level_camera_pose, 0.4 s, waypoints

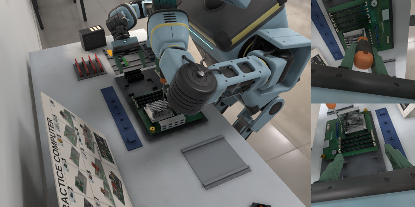R -106 601 904, 33 57 -75, -92 0 -40, 90. L 20 524 780, 0 100 0, 100 0 -7, 31. Base. Camera 732, -1 66 75, 100 2 0
R474650476533557425408500460090 L505631445500600500600500493031 B500500500

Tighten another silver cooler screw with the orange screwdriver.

R473650476 L505632445500600500586500449000
